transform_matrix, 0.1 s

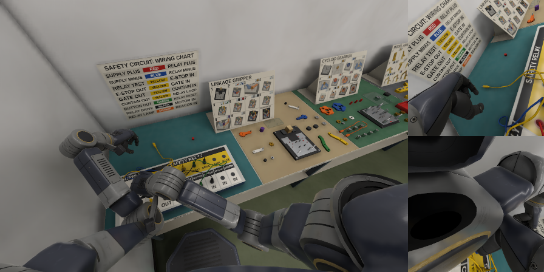R 325 158 137, 18 0 -98, 35 93 7, 24, tips 15 27 125, 24 67 126, 6 67 126, -10 41 64, -22 41 57. L 530 222 159, 7 -5 -100, -88 47 -8, 12, tips 15 -28 125, 15 -66 126, 6 -44 74, -10 -40 66, -22 -39 60. Base. Head -11 52. Camera 107 -13 708, 61 -12 -78, -19 -98 0
right matrix: -0.918 0.354 0.178 0.325 0.360 0.933 0.001 0.158 -0.165 0.065 -0.984 0.137; gripper: 0.024; thumb: 0.015 0.027 0.125; index: 0.024 0.067 0.126; middle: 0.006 0.067 0.126; ring: -0.010 0.041 0.064; little: -0.022 0.041 0.057
left matrix: -0.473 -0.878 0.071 0.530 -0.881 0.471 -0.046 0.222 0.007 -0.084 -0.996 0.159; gripper: 0.012; thumb: 0.015 -0.028 0.125; index: 0.015 -0.066 0.126; middle: 0.006 -0.044 0.074; ring: -0.010 -0.040 0.066; little: -0.022 -0.039 0.060
base: 0.000 0.000 0.000
head: -0.192 0.899

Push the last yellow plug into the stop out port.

right matrix: -0.854 0.498 0.151 0.344 0.506 0.863 0.015 0.147 -0.122 0.089 -0.988 0.146; index: 0.023 0.067 0.126; middle: 0.006 0.067 0.125; ring: -0.010 0.040 0.065; little: -0.022 0.041 0.058
left matrix: -0.598 -0.796 0.093 0.556 -0.800 0.599 -0.011 0.211 -0.047 -0.081 -0.996 0.158; gripper: 0.011; index: 0.015 -0.065 0.126; middle: 0.006 -0.043 0.074; little: -0.021 -0.039 0.059
head: -0.190 0.898
